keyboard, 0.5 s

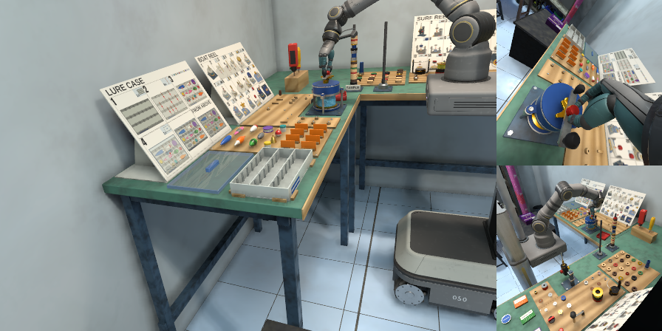R 278 273 1399, 0 100 0, -69 0 -72, 7, tips 11 25 104, 13 52 105, 6 37 55. Base. Camera 1223, -5 42 91, 99 11 0

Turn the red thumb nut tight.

> d1 f1 e46 l1 x7 thumb 1 1 0 middle 0 0 -1
